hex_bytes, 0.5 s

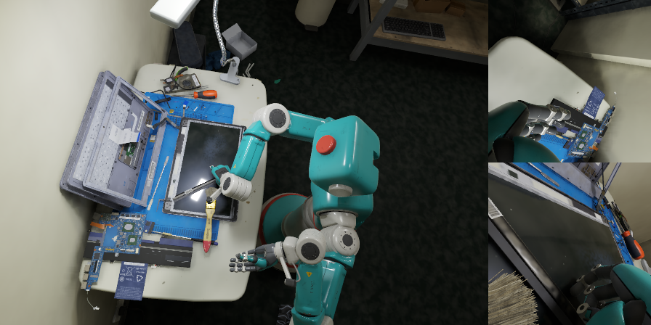R 23 852 282, 0 100 0, -47 0 88, 20, tips 10 10 72, 10 52 73, 4 29 49, -7 27 43, -14 26 40. L 65 660 33, -99 -10 0, 10 -96 26, 63, tips 10 8 81, 14 -69 82, 3 -70 83, -8 -70 80, -19 -69 68. Camera 862, 11 92 37, 99 -12 0

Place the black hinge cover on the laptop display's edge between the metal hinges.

801803811800800800D8E80E85A7F98067B37F68008008008008008008008008007FF8037FC800800800000800800800800800800800800800800800800800800800
